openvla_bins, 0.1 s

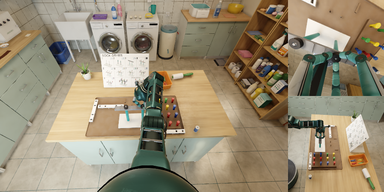R -8 61 848, 0 66 75, 100 7 -7, 23, tips 0 -20 152, 17 10 152, -17 10 151. Base. Head 5 49. Camera 1735, 0 -66 -75

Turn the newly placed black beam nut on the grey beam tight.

128 129 128 128 157 162 13 128 129 127 127 127 127 130 127 127 128 128 128 128 128
